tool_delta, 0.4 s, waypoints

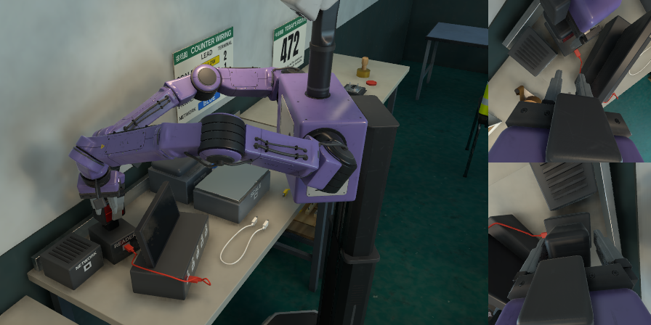R -394 835 1110, -14 98 -16, -77 -1 64, 89. L -355 753 1003, -3 96 30, 99 0 10, 30. Base. Camera 992, 1 52 85, 100 -1 0

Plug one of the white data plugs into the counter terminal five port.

R499500420500500500500 L500500500 B500500500
